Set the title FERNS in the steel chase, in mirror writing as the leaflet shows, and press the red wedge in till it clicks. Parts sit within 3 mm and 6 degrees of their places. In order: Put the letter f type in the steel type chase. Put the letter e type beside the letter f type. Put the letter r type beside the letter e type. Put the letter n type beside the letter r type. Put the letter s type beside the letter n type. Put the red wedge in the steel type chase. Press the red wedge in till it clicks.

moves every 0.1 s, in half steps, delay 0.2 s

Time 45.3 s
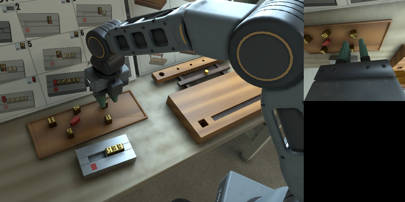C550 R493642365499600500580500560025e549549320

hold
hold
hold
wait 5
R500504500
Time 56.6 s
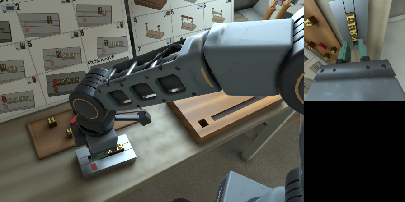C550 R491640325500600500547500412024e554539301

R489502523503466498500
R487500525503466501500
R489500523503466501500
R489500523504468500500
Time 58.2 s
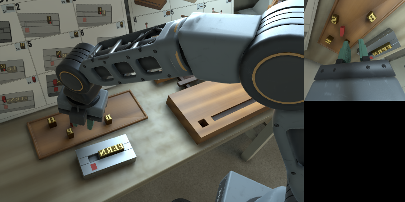C550 R481639344496599510599505489024e547545308

R486500523503466501500
R488500522504466500500
R488500522504468500500
R488500522503468501500
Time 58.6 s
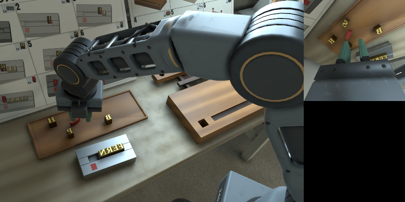C550 R479640349494599511599504514024e546547310

R489500523503466501500
R489500523504466500500
R486500523504466500500
R485502521504466500500
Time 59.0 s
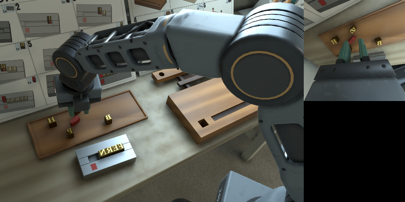C550 R476640354492599512593503538024e544549313

R486502523504468500500
R488500522503468501500
R489500521503468501500
R492508517503472501500
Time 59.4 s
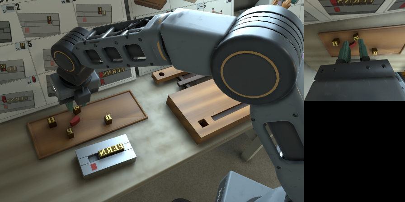C550 R473640358489599512582502557024e543551315

R493516511503480501500
R495520508502490499500
R498516504
R500508500
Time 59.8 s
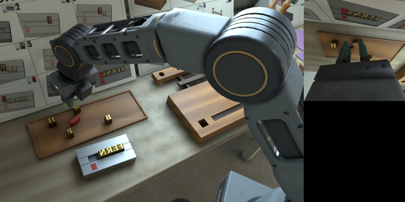C550 R471641362486598512567501574024e541554317

hold
hold
hold
hold
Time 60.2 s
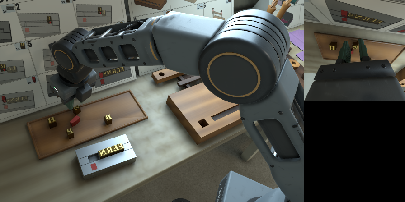C550 R471644363487598512566500575024e541555318

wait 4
R500504500500498500500
R500508500
R500512500500498500500
R498514501500498500500
R497514499500496500500
R497512499
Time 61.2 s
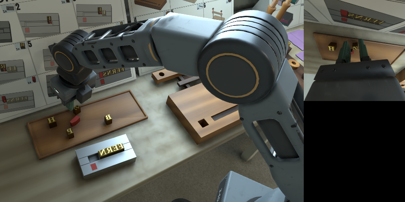C550 R471645363487598512566500575024e540555318

R500510500500498500500
R501510502500498500500
hold
hold
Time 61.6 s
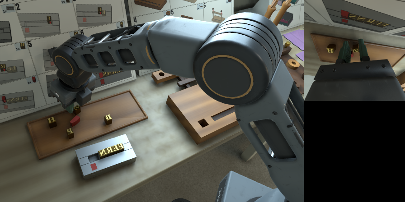C550 R470648363486598512564500577024e539557318

hold
R500500500500500500496
hold
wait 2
R500500500500500500496
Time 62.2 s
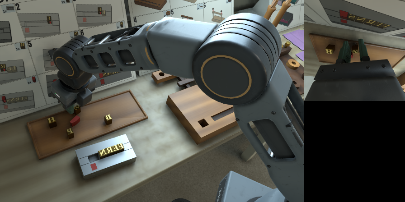C550 R470648363486598511563500577024e539557319

hold
R500500500500500500496
hold
R500500500500500500496
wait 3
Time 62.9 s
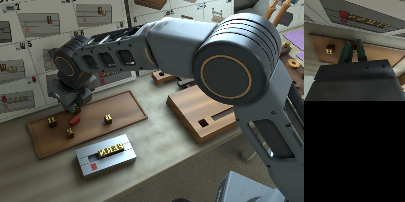C550 R470648363486598511563500577016e539557319

R500490500
R500478500500500500505
R502460499
R502452496500498500500
R506456487500490500500
R510470475500480500500
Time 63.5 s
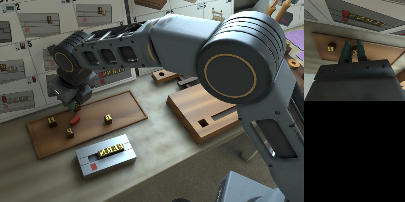C550 R470644363486598511563500577016e540555318

R514484465500472500500
R516494462500468500500
R517500459500466500500
R517500459500466500500
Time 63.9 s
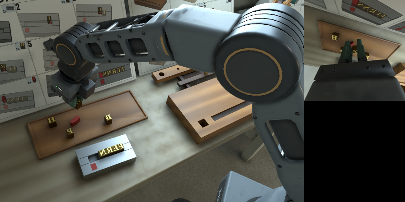C550 R472637358485598510553500585016e544550315

R517500459499466498500
R517500459499466498500
R517500459500466500500
R518500461498466501500
